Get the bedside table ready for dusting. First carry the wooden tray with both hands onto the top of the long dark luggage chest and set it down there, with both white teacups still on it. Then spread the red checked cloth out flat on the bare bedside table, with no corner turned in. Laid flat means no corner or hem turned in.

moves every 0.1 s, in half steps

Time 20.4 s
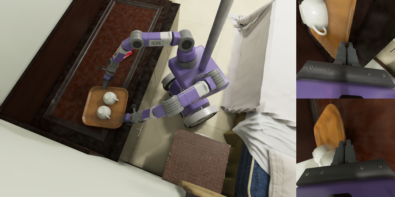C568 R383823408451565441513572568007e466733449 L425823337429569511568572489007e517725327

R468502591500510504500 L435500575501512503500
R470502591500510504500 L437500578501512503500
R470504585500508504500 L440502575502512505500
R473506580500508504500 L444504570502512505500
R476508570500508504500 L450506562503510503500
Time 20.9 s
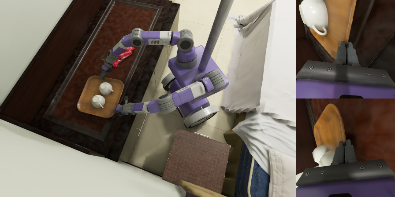C568 R375825432445564447521572566007e466739459 L408824357431569519566572480007e510739336

R478512560503506503500 L457510554503508503500e486560529
R481518546503504503500 L465518544503506503500
R484522539500502504500 L470520538
R489526528500500504500 L478526528501504503500
R490526520500500504500 L483526521
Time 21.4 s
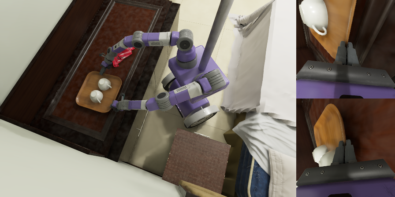C568 R371831444442565450525572565007e466749463 L400831367432569523565572477007e507755345

R492526514 L487526516
R493524512 L489524517501502503500
R494520510503498503500 L488518513
R495514507 L492514510
R499510504501498503500 L497510507
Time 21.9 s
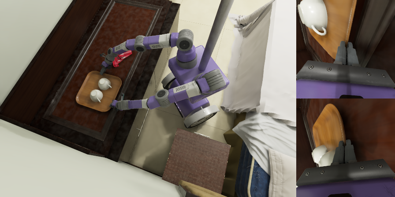C568 R369837447441564451524572565007e468762464 L398837371431569524564573476007e507766355

R499506502 L498508506
R500502500
hold
hold
R503500499501498498515 L499502502502500501515
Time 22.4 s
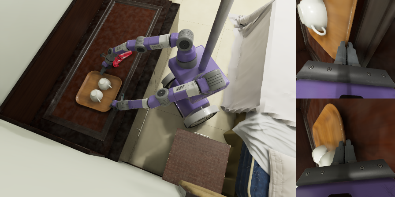C568 R369837448440563451524572565007e469765464 L397837371431568524564573476007e507769357

R503498499501498498513 L497502501502500501513
R501496496 L497500503
L497498503
R504500501
L501502503
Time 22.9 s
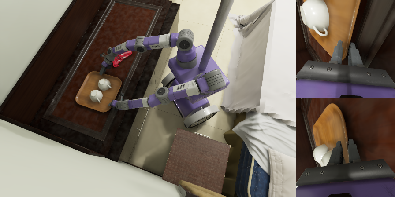C568 R369836447441564451524572565019e469763464 L397837371431568525564573476020e507770361

R503500503 L502498501
R504498506 L504494500
R510490513 L508486497
R516480519 L516480493
R522470522 L525474491503498499500
